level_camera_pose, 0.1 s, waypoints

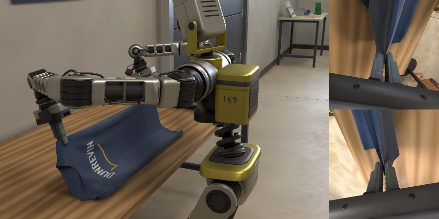R -66 485 1839, 32 94 -15, -85 35 39, 6. L -334 485 1271, 32 94 -15, 85 -35 -39, 5. Base. Camera 1457, 0 29 96, 100 1 0
R483621710532594485415535539006 L417621568532594485585465461005 B500500500

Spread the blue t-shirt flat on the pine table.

R481625711535592484416538539006 L414625569535592483584461461007
